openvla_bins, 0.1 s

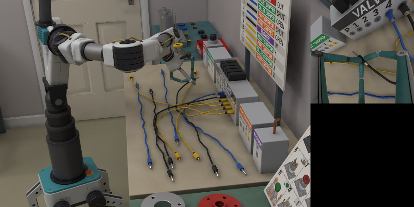R 183 -95 1998, 60 53 59, -50 83 -24, 9, tips 0 -8 165, 12 4 168, -12 4 168. Base. Camera 877, -6 -89 -45

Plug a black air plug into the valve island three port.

131 131 122 124 140 129 0 128 128 128 129 129 128 128 128 128 128 128 128
